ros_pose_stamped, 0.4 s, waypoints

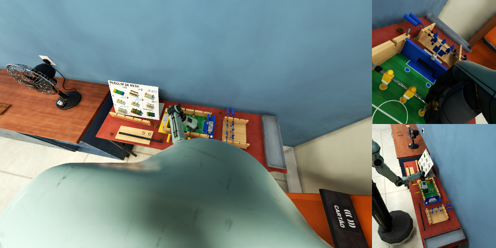R 533 137 70, 0 0 -100, 16 -99 0, 15, tips 19 39 148, 31 72 150, 8 72 150, -13 49 79. Base. Head 20 62. Camera 90 22 985, 44 16 -88, 34 -94 0
pose: {position: {x: 0.5334, y: 0.1366, z: 0.0699}, orientation: {x: -0.997, y: -0.080, z: 0.000, w: 0.000}}
gripper: {position: 0.0145}
thumb: {thumb_x: 0.0191, thumb_y: 0.0386, thumb_z: 0.1483}
index: {index_x: 0.0307, index_y: 0.0722, index_z: 0.1501}
middle: {middle_x: 0.0078, middle_y: 0.0723, middle_z: 0.1500}
ring: {ring_x: -0.0134, ring_y: 0.0488, ring_z: 0.0794}
base: {forward: 0.0000, left: 0.0000, turn_left: 0.000}
head: {pan: 0.350, tilt: 1.083}

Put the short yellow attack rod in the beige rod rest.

pose: {position: {x: 0.5334, y: 0.1364, z: 0.0697}, orientation: {x: -0.997, y: -0.083, z: 0.002, w: 0.000}}
gripper: {position: 0.0064}
thumb: {thumb_x: 0.0192, thumb_y: 0.0414, thumb_z: 0.1484}
index: {index_x: 0.0309, index_y: 0.0696, index_z: 0.1495}
middle: {middle_x: 0.0078, middle_y: 0.0676, middle_z: 0.1492}
ring: {ring_x: -0.0139, ring_y: 0.0484, ring_z: 0.0791}
head: {pan: 0.346, tilt: 1.082}
